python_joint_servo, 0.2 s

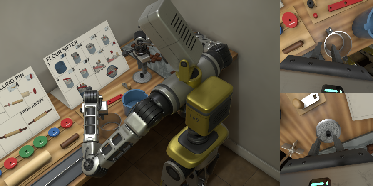R joints 59 32 -62 85 -117 98 -29, 495 -174 65, 0 0 -100, 96 -28 0, 42. L joints 18 51 -17 129 -119 98 3, 374 239 111, 23 -19 -95, -65 -76 0, 32. Torso joints 478. Base. Camera -673 900 1475, 53 -47 -71, -71 -71 -6
right.servo_j([1.032, 0.552, -1.076, 1.487, -2.044, 1.707, -0.502])
right.gripper.move(0.042)
left.servo_j([0.306, 0.899, -0.298, 2.248, -2.072, 1.709, 0.058])
left.gripper.move(0.032)
torso.move(0.478)
base.move(0.000, 0.000, 0.000)

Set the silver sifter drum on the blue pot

left.servo_j([0.278, 0.888, -0.324, 2.216, -2.116, 1.662, 0.034])
